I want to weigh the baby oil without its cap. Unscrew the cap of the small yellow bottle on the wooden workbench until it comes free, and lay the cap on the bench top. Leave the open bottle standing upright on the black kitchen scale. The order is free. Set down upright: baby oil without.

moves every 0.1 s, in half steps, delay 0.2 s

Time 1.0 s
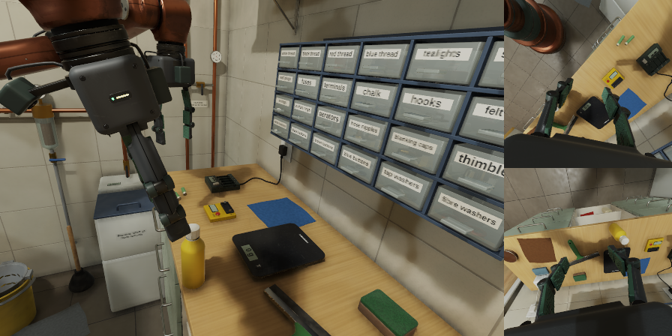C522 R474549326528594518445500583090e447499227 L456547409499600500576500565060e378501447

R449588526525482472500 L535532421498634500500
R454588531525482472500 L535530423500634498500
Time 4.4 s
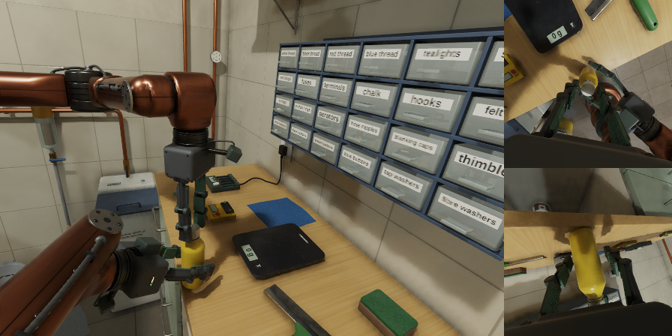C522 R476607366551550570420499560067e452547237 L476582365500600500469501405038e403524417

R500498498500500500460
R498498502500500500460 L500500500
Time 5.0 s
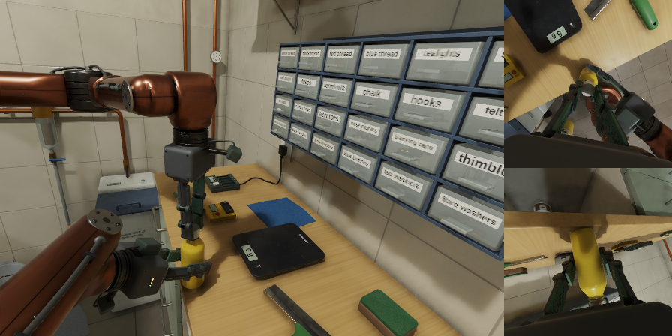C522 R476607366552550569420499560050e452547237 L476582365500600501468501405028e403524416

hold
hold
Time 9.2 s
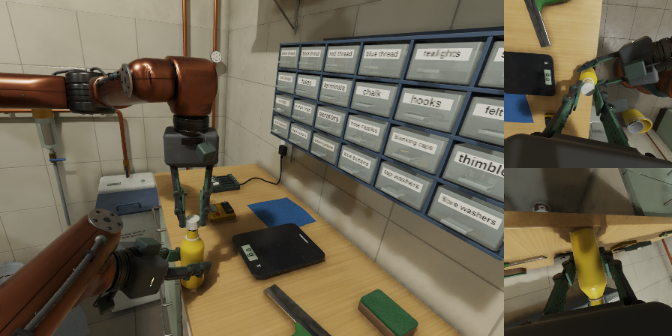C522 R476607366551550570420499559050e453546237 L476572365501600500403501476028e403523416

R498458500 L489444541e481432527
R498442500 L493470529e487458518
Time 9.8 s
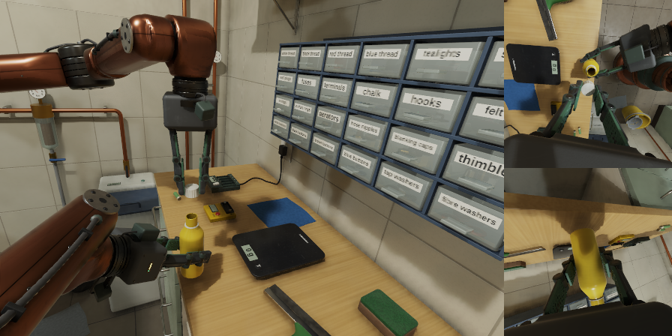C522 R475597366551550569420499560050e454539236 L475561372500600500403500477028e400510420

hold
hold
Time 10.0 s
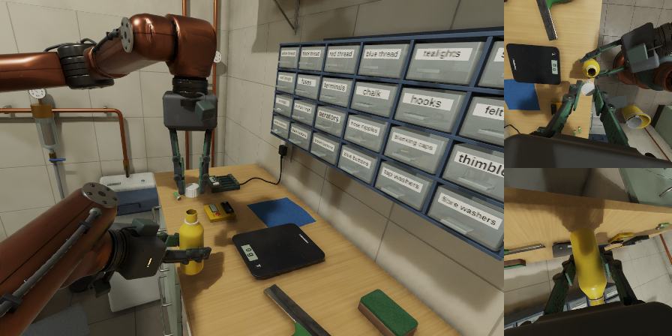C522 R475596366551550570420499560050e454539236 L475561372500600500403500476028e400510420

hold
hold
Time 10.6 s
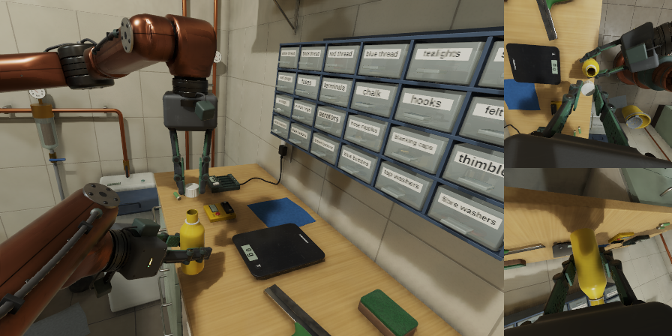C522 R478596367552550569420499560050e454539238 L474561373501600500403501476028e400510421

R606496558500506500500 L481524578500500500500
R610498561500508500500 L477552589
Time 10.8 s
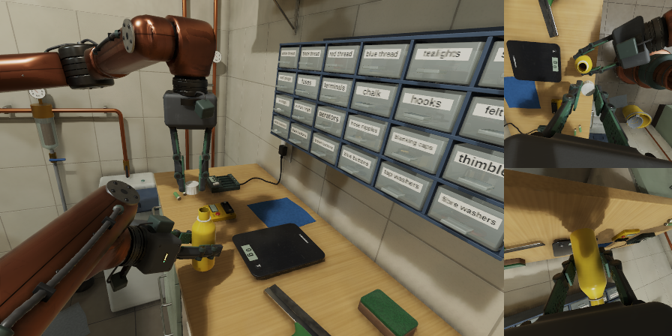C522 R486596371553550568421499562050e456539242 L474561378501600500403501476028e398511425

R609498563500508500500 L478586598
R611496565500508500500 L479614602e454558569
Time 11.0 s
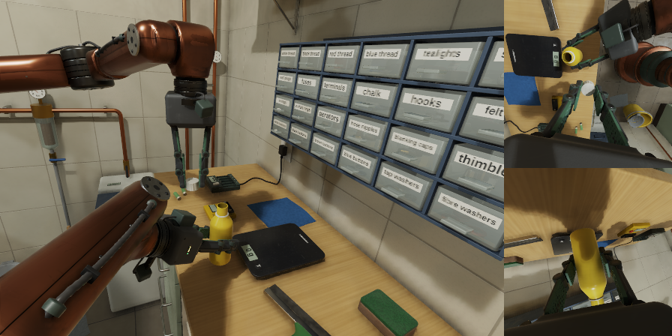C522 R495596376554551567422499563050e457538248 L472564385501600500403501476028e395513430

R611494567500508500500 L480630596
R609496567500508498500 L478636586
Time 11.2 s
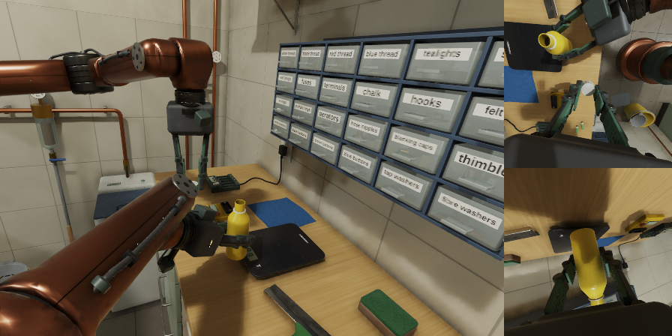C522 R505596382556551566424499565050e459537255 L470573394501600500403501476028e392518436

R609494567500508498500 L482634560
R605500564500508498500 L490630539
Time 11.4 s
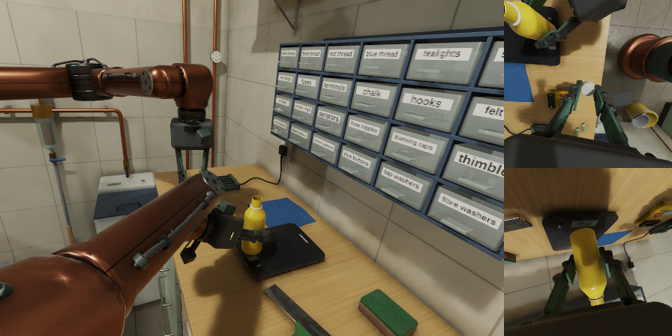C522 R514596388557551565425499567050e460536263 L469585402500600500403500476028e388524441

R589510551500508500500 L495620517
R565526537 L497604508
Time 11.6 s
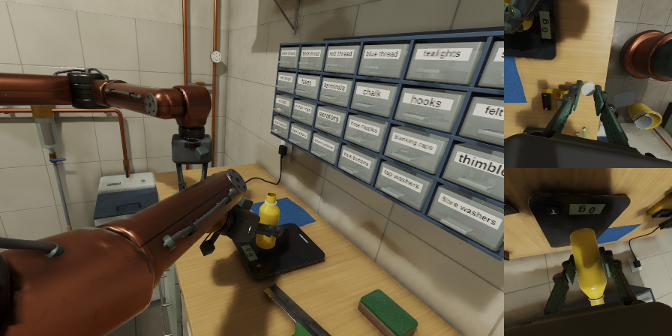C522 R524596394559551563427499568050e460535272 L467596406500600500403500477028e386530443

R536530518 L496576499
R515528509 L496546497e498520498
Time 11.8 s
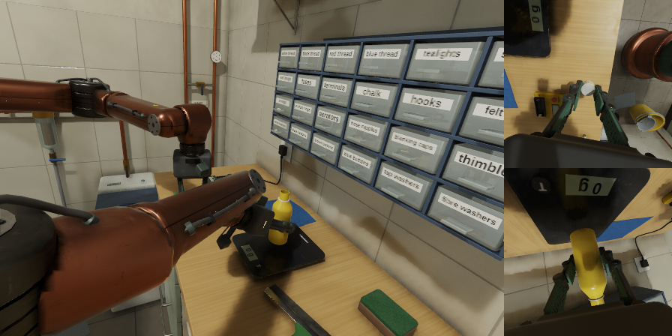C522 R530598398560551562428499570050e460536280 L467606407500600500403500476028e385536443

R502516500 L498520498e500504500
hold
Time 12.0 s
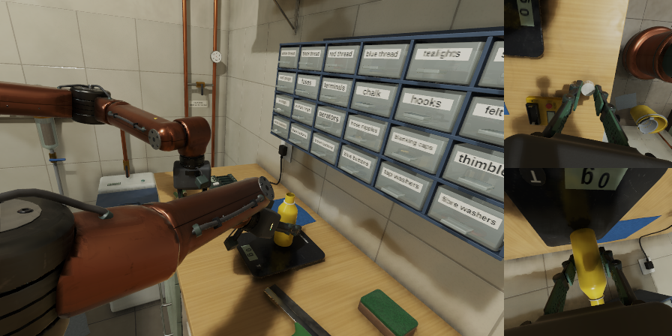C522 R532600399560551562429499570050e459537282 L467611407500600500403500476028e385538443

hold
hold
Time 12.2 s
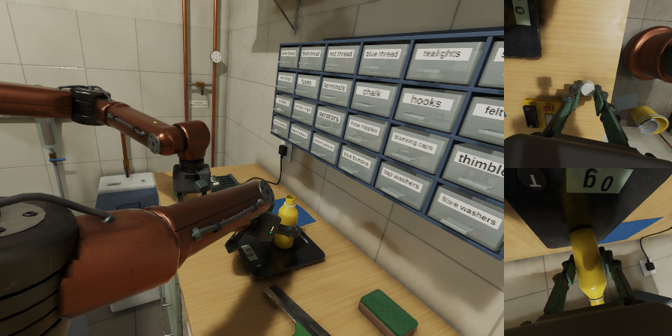C522 R532601399560551562429499570050e459538283 L467612407501600500403501476028e385538443

hold
hold
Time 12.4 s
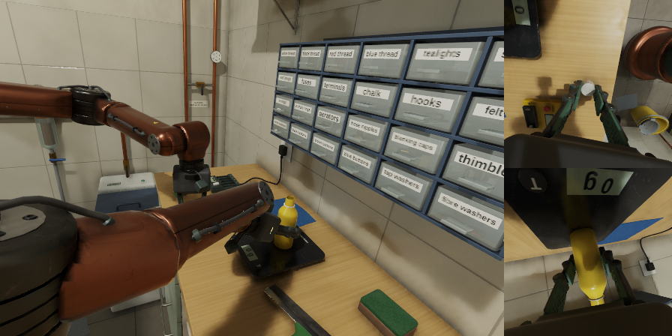C522 R532602399560551562429499570050e459538283 L467612407501600500403501476028e385538443

hold
hold
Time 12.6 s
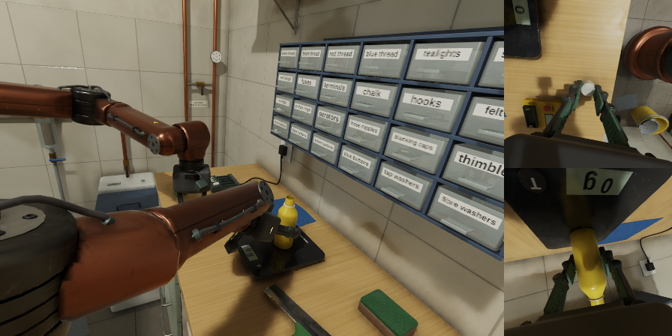C522 R532602399560551562429499570050e459538283 L467612407501600500403501476028e385538443

L498498498
hold
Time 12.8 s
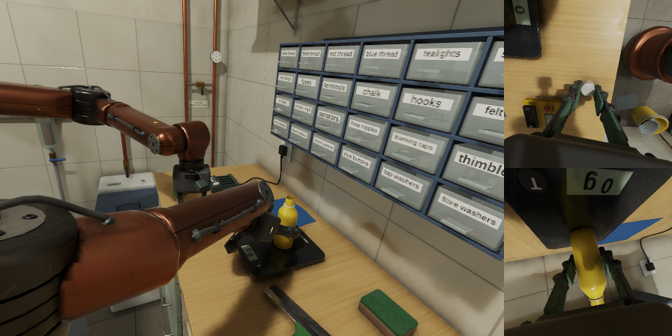C522 R532602399560551562429499570050e459538283 L467612407501600500403501476028e385538443

hold
R500498500500500500538 L500498500500500500518
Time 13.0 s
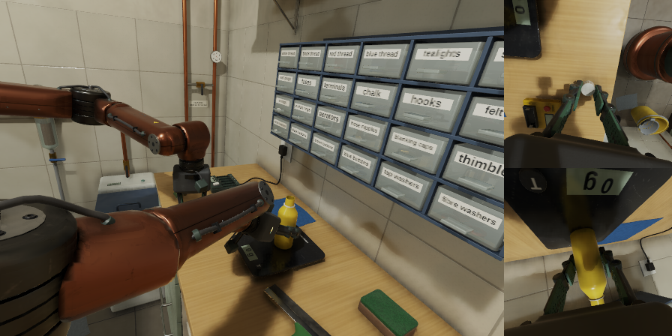C522 R532602399560551562429499570050e459538283 L467612407501600500403501476028e385538443

hold
hold
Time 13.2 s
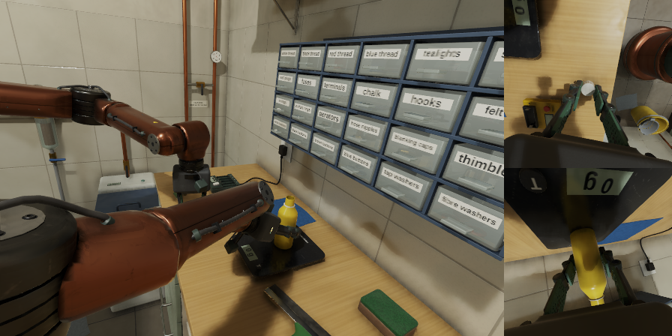C522 R532602398560551562429499570050e459538283 L467612407501600500403501476028e385538443

hold
R498498500
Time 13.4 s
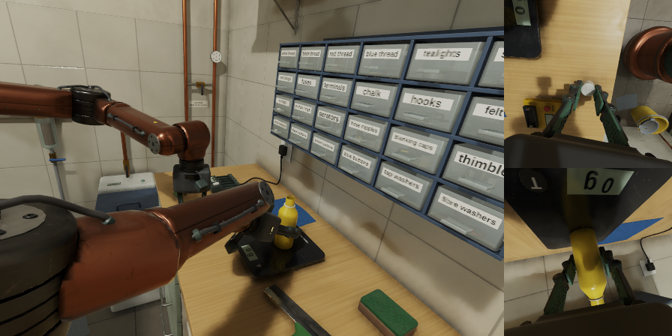C522 R532602399560551562429499570050e459538283 L467612407501600500403501476028e385538443

hold
hold
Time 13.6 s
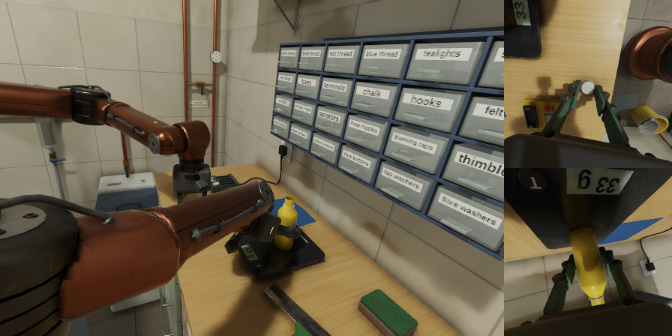C522 R532601399560551562429499570058e459538283 L467612407501600500403501476041e385538443

hold
hold
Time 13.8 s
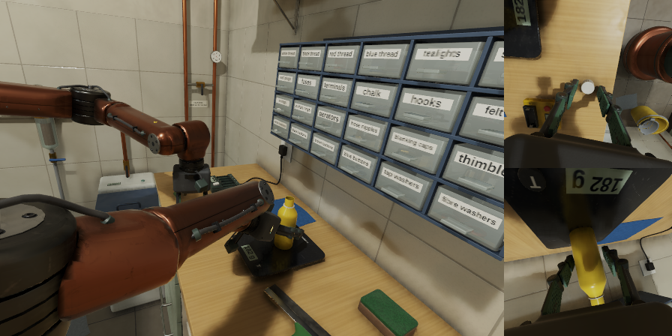C522 R532602399560551562429499570074e459538283 L467612407501600500403501476046e385538443

hold
hold
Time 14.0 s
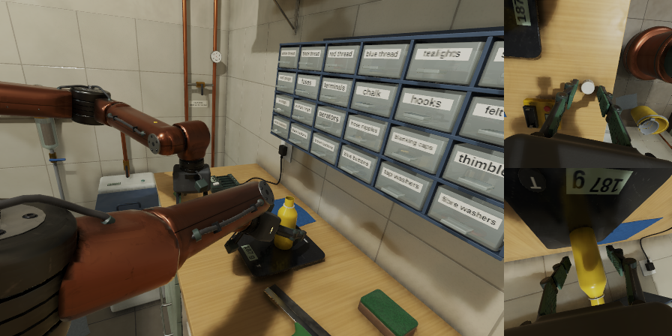C522 R532602399560551562429499570088e459538283 L467612407501600500403501476046e385538443

hold
R491494492 L498488498
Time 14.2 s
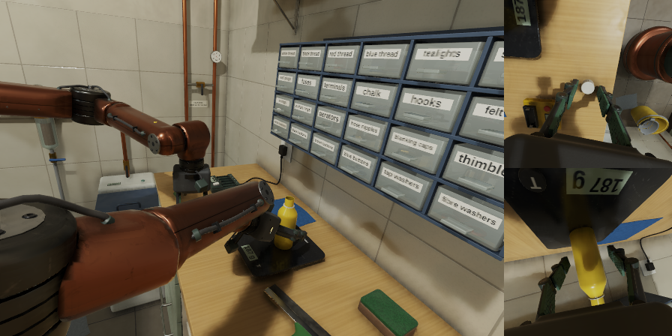C522 R532602399560551562429499570088e459538283 L467612407501600500403501476046e385538443

R479484480 L498470498
R462470459 L498442498
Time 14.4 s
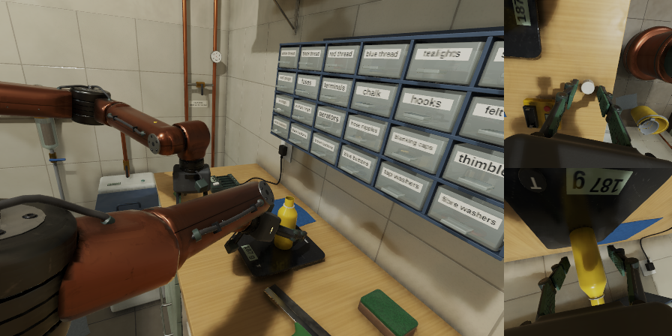C522 R532602398560551562429499570088e459538282 L467612407500600500403500476046e385538443

R449454439 L499416496
R437446427 L499398496
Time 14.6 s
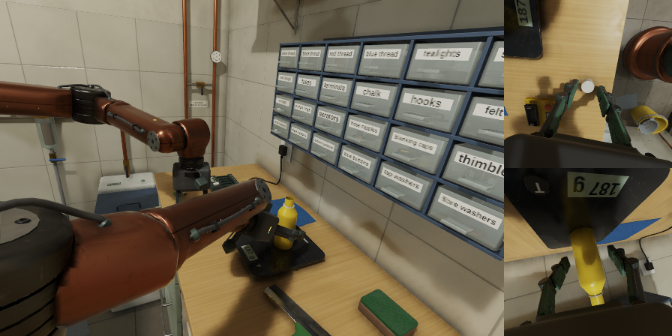C522 R530600396560551562429499570088e460537278 L467608407501600500403501476046e385536443

R431440426 L500392498
R436446435500500500500 L500404498
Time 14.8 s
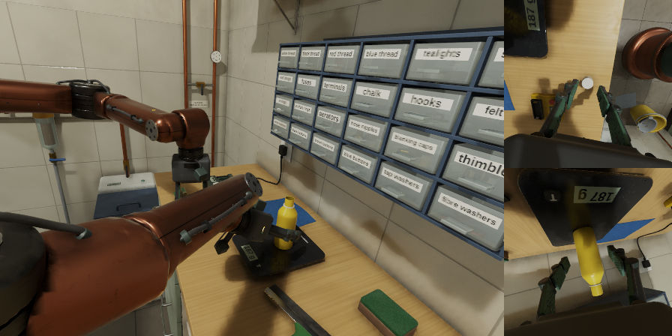C522 R525595390560551562429499570088e460535269 L467600406501600500403501476046e385532444

R450456449 L500424498
R467472468 L498452498e502468498
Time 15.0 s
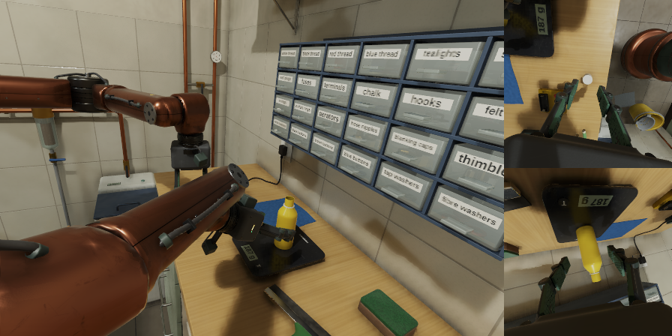C522 R519590384560550562429499570088e460532261 L467591406501600500403501476046e385528444

hold
R495496495 L498492500
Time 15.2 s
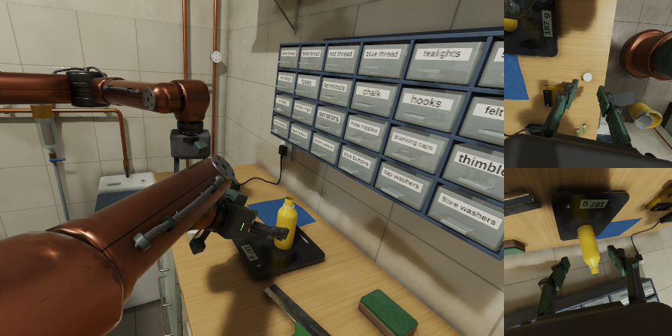C522 R515587380560550562429499570088e460531256 L467586406501600500403501476046e385525444

hold
hold
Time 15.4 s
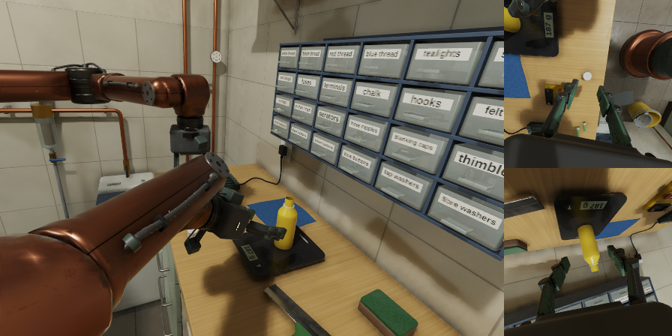C522 R514587380560550562429499570088e460530255 L467585406501600500403501476046e385524444

hold
hold
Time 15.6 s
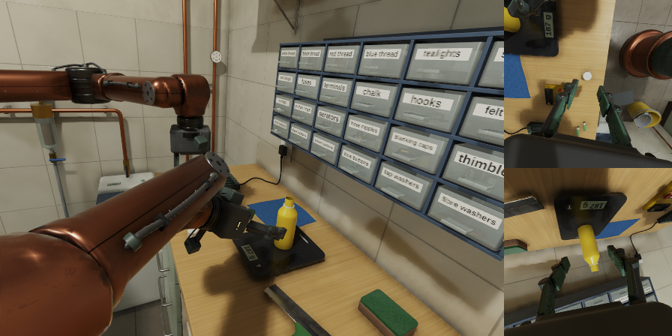C522 R515587380560551562429499570088e460530255 L467585406501600500403501476046e385524444

hold
hold
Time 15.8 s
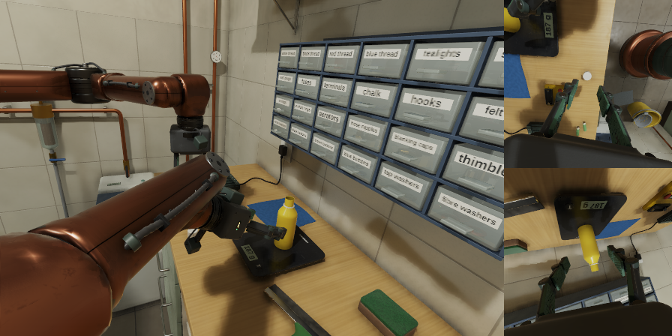C522 R515587379560551562429499570088e460530255 L467585406501600500403501476046e385524444

hold
hold
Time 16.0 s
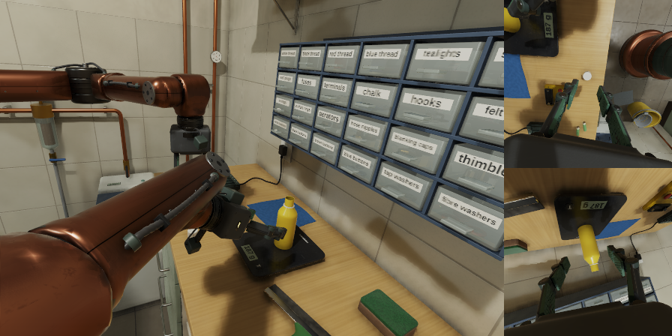C522 R515587379560551562429499570088e460530255 L467585406501600500403501476046e385524444

hold
hold
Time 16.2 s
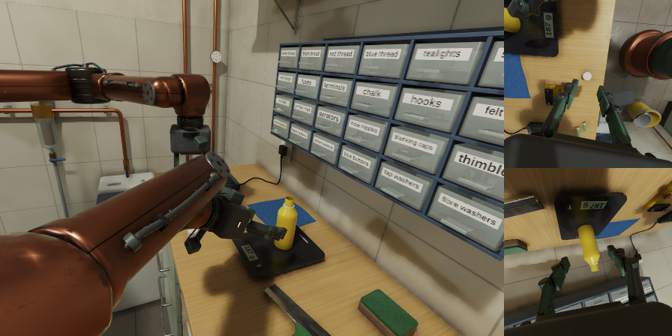C522 R515587379560551562429499570088e460530255 L467585406501600500403501476046e385524444

done
